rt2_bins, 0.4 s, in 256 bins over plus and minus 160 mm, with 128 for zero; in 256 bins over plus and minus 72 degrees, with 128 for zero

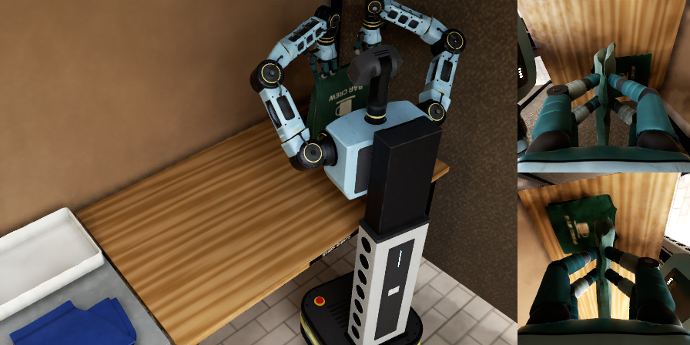R 387 -193 421, 6 1 -100, -99 -12 -6, 2, tips 18 -11 128, 19 7 127, -19 8 128, -19 -12 129. L 362 8 421, 5 1 -100, 99 12 5, 4, tips 19 10 128, 19 -10 129, -19 -9 128, -19 10 129. Base. Camera -1074 893 1364, 71 -30 -64, -43 -90 -4

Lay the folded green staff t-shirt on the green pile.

0 123 112 128 128 129 131 255 128 128 128 128 128 128 128 128 128 128 128 128 119 111 128 127 129 130 255 128 128 128 128 128 128 128 128 128 128 128 128 128 128 128
